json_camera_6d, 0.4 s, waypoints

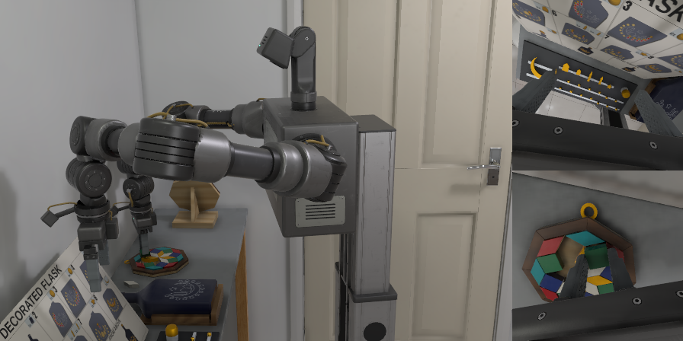R -356 247 1849, 2 95 30, -34 -27 90, 28. L -322 210 1201, 3 96 29, -10 -29 95, 110. Base. Camera 814, -3 -96 -29
{"right": {"position": [-0.356, 0.247, 1.849], "rotation": [-0.939, 0.124, -0.320, -0.343, -0.272, 0.899], "gripper": 0.028}, "left": {"position": [-0.322, 0.210, 1.201], "rotation": [-0.994, 0.058, -0.092, -0.105, -0.289, 0.951], "gripper": 0.110}, "base": [0.000, 0.000, 0.000]}

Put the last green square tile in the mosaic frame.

{"right": {"position": [-0.355, 0.249, 1.850], "rotation": [-0.936, 0.126, -0.327, -0.350, -0.272, 0.896], "gripper": 0.024}, "left": {"position": [-0.322, 0.210, 1.201], "rotation": [-0.994, 0.058, -0.091, -0.104, -0.290, 0.951], "gripper": 0.110}, "base": [0.000, 0.000, 0.000]}
